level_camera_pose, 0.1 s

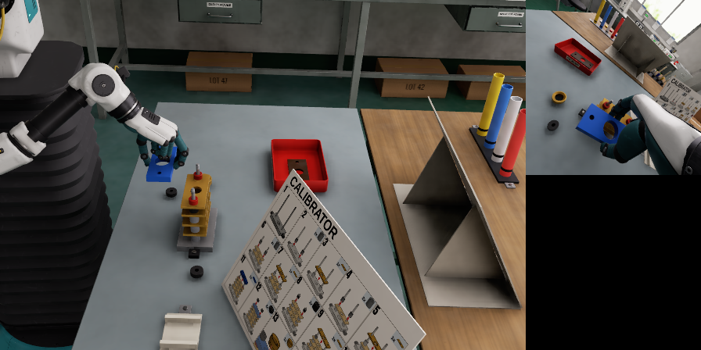R -202 706 1025, 0 100 0, 100 0 -1, 46, tips 15 15 125, 24 76 126, 7 76 125, -10 42 56, -22 41 51. Base. Camera 1683, 2 58 81, 100 -3 0
R450676506500600500600500499046t500500500i500500500m500500500r500500500l500500500 B500500500

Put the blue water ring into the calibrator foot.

R455673504500600500600500499031t502529493i498485497m499485496l501499500
